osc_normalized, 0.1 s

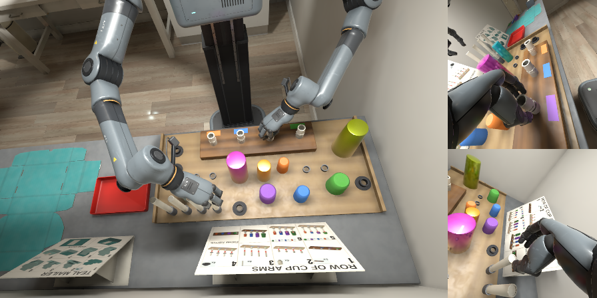R 653 -106 260, 0 1 -100, 49 87 1, 40, tips 17 19 123, 26 75 125, 6 75 125, -13 40 67. L 384 136 109, 0 1 -100, -40 91 1, 42, tips 16 -18 123, 26 -76 125, 6 -76 125, -13 -40 66. Base. Camera 848 23 948, -44 -9 -89, 9 99 -14

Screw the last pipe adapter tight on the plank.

[0.000, 0.000, 0.000, 0.000, 0.000, 0.000, 0.17, 0.000, 0.000, 0.000, 0.000, 0.000, 0.000, 0.000, 0.000, 0.000, 0.000, 0.000, 0.000, -0.004, 0.002, 0.001, -0.002, 0.003, 0.119, 0.13, 0.000, 0.000, 0.000, 0.000, 0.000, 0.000, 0.000, 0.000, 0.000, 0.000, 0.000, 0.000, 0.000, 0.000, 0.000]
